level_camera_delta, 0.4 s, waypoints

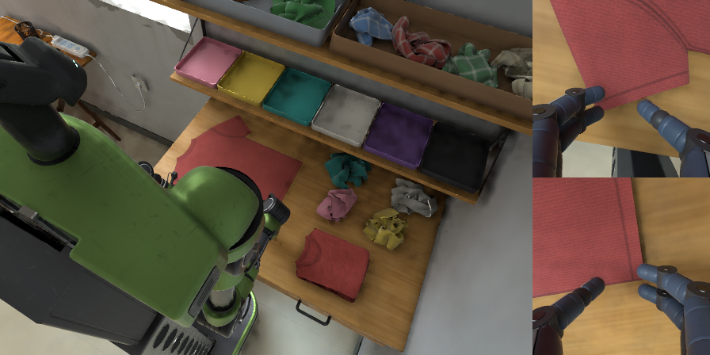R -10 1215 510, 4 100 8, 84 1 -54, 33, tips 0 -26 146, 12 24 146, -12 24 146. L -341 1215 584, 4 100 8, 94 -1 -34, 33, tips 0 25 145, 12 -25 147, -12 -25 147. Base. Camera 2017, 1 86 50, 100 -1 0

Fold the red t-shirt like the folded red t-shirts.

R500510504499499500499t500500500i500500500m500500500 L500508502501500500501t500500500i500500500m500500500 B501499500
